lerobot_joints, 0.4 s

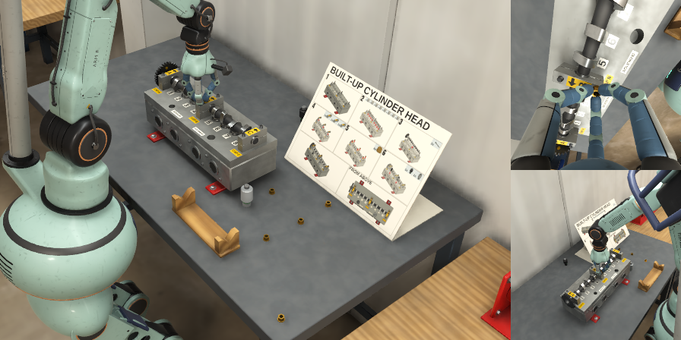R joints -13 5 120 -3 47 -156, 365 86 1007, 1 0 -100, -99 15 -1, 9, tips 0 -13 145, 11 6 145, -10 6 145. Torso joints 265. Base. Camera -476 -1208 1988, 49 61 -62, 79 -62 1
{"j1.pos": -13.2, "j2.pos": 4.7, "j3.pos": 119.8, "j4.pos": -2.7, "j5.pos": 46.7, "j6.pos": -156.5, "grip.pos": 7, "thumb_x.pos": 0.0, "thumb_y.pos": -12.8, "thumb_z.pos": 145.1, "index_x.pos": 11.4, "index_y.pos": 6.4, "index_z.pos": 145.0, "middle_x.pos": -10.4, "middle_y.pos": 6.0, "middle_z.pos": 144.9, "t1.pos": 264.7, "forward.pos": 0.0, "left.pos": 0.0, "turn_left.pos": 0.0}

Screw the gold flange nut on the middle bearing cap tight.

{"j1.pos": -13.2, "j2.pos": 4.9, "j3.pos": 119.5, "j4.pos": -2.6, "j5.pos": 47.2, "j6.pos": -114.2, "grip.pos": 0, "thumb_x.pos": 0.0, "thumb_y.pos": -8.7, "thumb_z.pos": 143.0, "index_x.pos": 4.9, "index_y.pos": 2.1, "index_z.pos": 141.4, "middle_x.pos": -3.3, "middle_y.pos": 2.2, "middle_z.pos": 141.2, "t1.pos": 264.7, "forward.pos": 0.0, "left.pos": 0.0, "turn_left.pos": 0.0}
